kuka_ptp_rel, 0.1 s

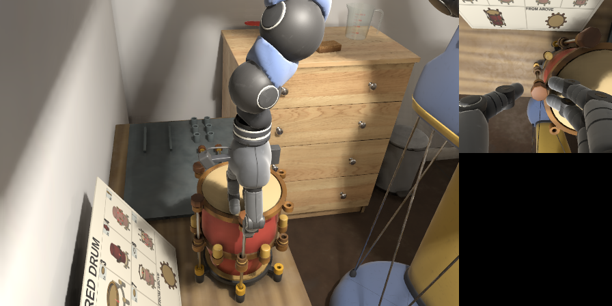R joints 128 -11 -139 93 -32 34 -72, 739 185 276, 0 -1 -100, -5 -100 1, 37, tips 0 -30 177, 15 29 178, -15 29 178. Torso joints 738. Base. Camera 889 672 782, -19 -79 -58, -98 21 3

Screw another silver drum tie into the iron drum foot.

PTP_REL {A1 1.10, A2 -1.24, A3 -1.73, A4 0.31, A5 2.84, A6 0.21, A7 -10.33}
GRIP(37.3)
